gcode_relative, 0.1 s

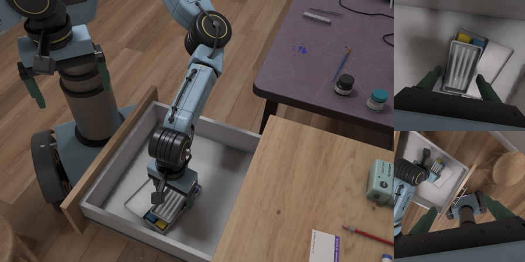R 421 -14 359, 0 0 -100, 0 -100 0, 110. L 523 135 34, 0 0 -100, -79 -61 0, 82. Camera 943 28 810, -59 24 -77, 37 93 0

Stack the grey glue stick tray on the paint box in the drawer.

T2 G91 G1 X0.6 Y0.2 Z9.7
